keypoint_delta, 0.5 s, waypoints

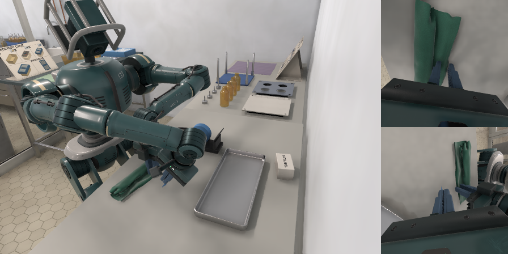R -99 487 579, -42 82 39, -70 -57 43, 2. L -158 547 690, 0 100 0, 85 0 -53, 18. Base. Camera 1440, -2 48 88, 100 5 0

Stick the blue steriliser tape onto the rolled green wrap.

R500500500503503498497497502 L499501501497500502504500497
